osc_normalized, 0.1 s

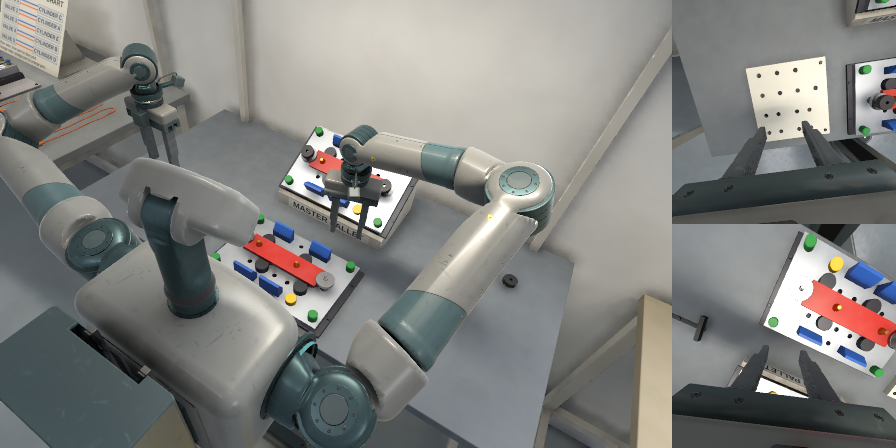R 524 -4 123, 1 1 -100, -30 95 0, 56. L 399 493 185, 0 0 -100, 0 -100 0, 66. Base. Camera -146 -300 867, 64 31 -71, 52 -85 9

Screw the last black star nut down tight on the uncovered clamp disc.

[0.034, -0.141, 0.000, -0.001, 0.006, 0.159, 0.12, 0.000, 0.000, 0.000, 0.000, 0.000, 0.000, -0.03, 0.000, 0.000, 0.000]
